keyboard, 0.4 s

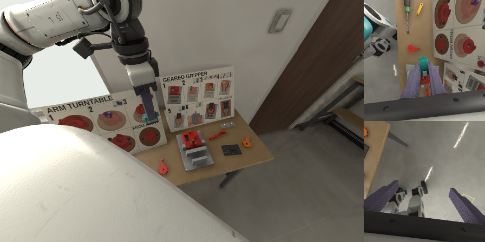R 393 272 -30, 0 100 0, 52 0 -85, 128. L -101 273 274, 0 100 0, -43 0 90, 19. Base. Head 33 49. Camera 569, 0 75 66, 100 0 0

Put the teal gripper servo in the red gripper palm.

L> d6 f9 w4 e5 x19
